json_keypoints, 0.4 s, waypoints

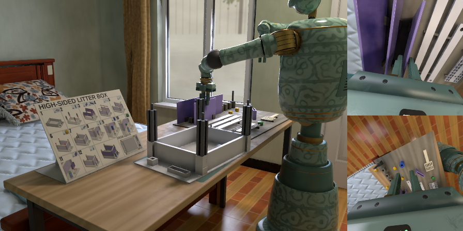R 481 -234 1133, 0 0 -100, -100 0 0, 24. L 545 216 899, 0 0 -100, -98 -19 0, 16. Base. Camera -746 1544 1265, 75 -62 -23, -64 -77 0
{"right": {"points": [481.5, -234.7, 1253.1, 503.4, -234.3, 1133.1, 459.2, -234.1, 1133.2]}, "left": {"points": [545.3, 215.7, 1018.7, 527.0, 212.2, 898.8, 562.5, 219.1, 898.6]}, "base": [0.0, 0.0, 0.000]}

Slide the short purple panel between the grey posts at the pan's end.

{"right": {"points": [481.1, -234.8, 1253.4, 503.0, -234.3, 1133.4, 458.8, -234.2, 1133.4]}, "left": {"points": [545.0, 215.2, 1006.7, 527.4, 211.6, 886.7, 562.8, 218.6, 886.7]}, "base": [0.1, -0.2, 0.000]}
